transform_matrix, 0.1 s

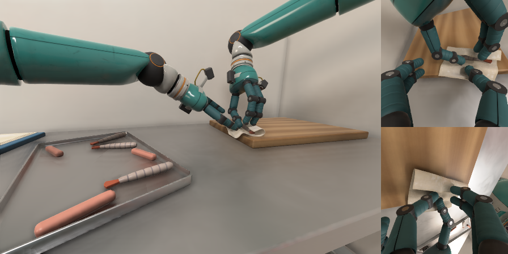R 507 -280 897, -39 16 -91, -92 -8 38, 22, tips 0 -20 146, 12 19 146, -12 19 146. L 559 -254 896, 5 -85 -52, -97 9 -24, 80, tips 0 49 146, 12 -48 146, -12 -48 147. Base. Head -18 12. Camera 184 -28 962, 93 -30 -21, -31 -95 0
right matrix: 0.009 -0.922 -0.388 0.507 -0.984 -0.076 0.159 -0.280 -0.176 0.381 -0.908 0.897; gripper: 0.022; thumb: 0.000 -0.020 0.146; index: 0.012 0.019 0.146; middle: -0.012 0.019 0.146
left matrix: -0.252 -0.966 0.051 0.559 -0.513 0.089 -0.854 -0.254 0.820 -0.242 -0.518 0.896; gripper: 0.080; thumb: 0.000 0.049 0.146; index: 0.012 -0.048 0.146; middle: -0.012 -0.048 0.147
base: 0.000 0.000 0.000
head: -0.313 0.209

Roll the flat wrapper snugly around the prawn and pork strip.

right matrix: -0.007 -0.916 -0.400 0.503 -0.983 -0.066 0.169 -0.278 -0.181 0.395 -0.901 0.897; thumb: 0.000 -0.020 0.145
left matrix: -0.259 -0.964 0.055 0.559 -0.517 0.090 -0.851 -0.254 0.816 -0.249 -0.522 0.892; gripper: 0.082; thumb: 0.000 0.051 0.145
